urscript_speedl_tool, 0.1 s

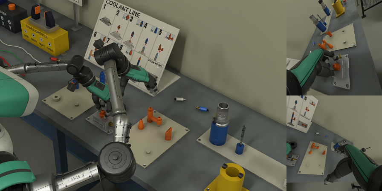R 1 972 1247, 0 100 0, 86 0 50, 96, tips 15 -12 123, 21 106 124, 4 106 125, -13 107 122, -28 104 102. L -120 1196 1408, 0 100 0, -98 0 22, 5, tips -3 -32 124, 32 -61 126, 7 -43 70, -10 -40 64, -22 -40 57. Camera 1249, 2 62 79, 100 -3 0

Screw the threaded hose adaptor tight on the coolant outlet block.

speedl(in_tool([0.000, 0.000, 0.000, 0.00, 0.00, 0.00]), a=5) # right
rq_move(0) # right
set_thumb([0.000, 0.000, 0.000]) # right
set_index([0.000, 0.000, 0.000]) # right
set_middle([0.000, 0.000, 0.000]) # right
set_ring([0.000, 0.000, 0.000]) # right
set_little([0.000, 0.000, 0.000]) # right
speedl(in_tool([0.000, 0.000, 0.000, 0.00, 0.00, 0.00]), a=5) # left
rq_move(212) # left
set_thumb([0.060, 0.028, 0.000]) # left
set_index([-0.056, -0.025, -0.001]) # left
set_middle([0.000, 0.000, 0.000]) # left
set_ring([0.000, 0.000, 0.000]) # left
set_little([0.000, 0.000, 0.000]) # left
